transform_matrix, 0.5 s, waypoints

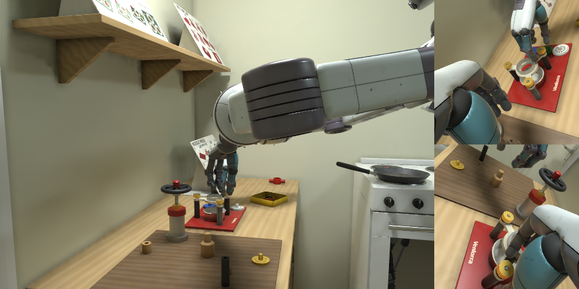R 754 -199 112, -2 -1 -100, 13 99 -2, 32, tips 21 21 153, 22 93 155, 9 54 93. L 677 48 189, 0 0 -100, -80 60 0, 49, tips 21 -23 153, 30 -93 155, 6 -93 154. Base. Camera 281 1089 457, 37 -92 -12, -93 -37 -1
right matrix: -0.991 0.129 -0.023 0.754 0.130 0.991 -0.014 -0.199 0.021 -0.017 -1.000 0.112; gripper: 0.032; thumb: 0.021 0.021 0.153; index: 0.022 0.093 0.155; middle: 0.009 0.054 0.093
left matrix: -0.602 -0.798 -0.003 0.677 -0.798 0.602 -0.004 0.048 0.005 0.000 -1.000 0.189; gripper: 0.049; thumb: 0.021 -0.023 0.153; index: 0.030 -0.093 0.155; middle: 0.006 -0.093 0.154
base: 0.000 0.000 0.000

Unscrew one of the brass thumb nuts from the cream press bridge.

right matrix: -0.796 0.605 -0.011 0.754 0.605 0.796 0.007 -0.198 0.013 -0.001 -1.000 0.113; gripper: 0.033; thumb: 0.021 0.022 0.153; index: 0.021 0.095 0.155
left thumb: 0.022 -0.023 0.153; index: 0.030 -0.092 0.154; middle: 0.006 -0.092 0.154
